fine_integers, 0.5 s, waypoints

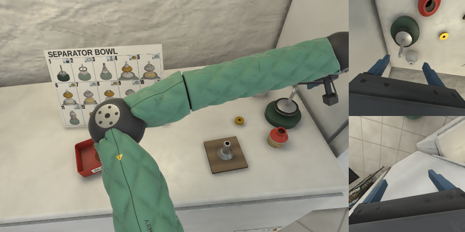R 692 -263 238, 0 0 -100, 0 100 0, 110. L 831 133 179, 45 8 -89, -18 98 0, 88. Camera 285 348 662, 59 21 -78, 24 -97 -8
69196,-26322,23845,-1,-31397,-10,11000,83133,13329,17922,-2468,26567,570,8751

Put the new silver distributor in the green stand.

69185,-26315,23840,-6,-31407,12,11000,74425,21695,17519,-1369,28904,180,6759
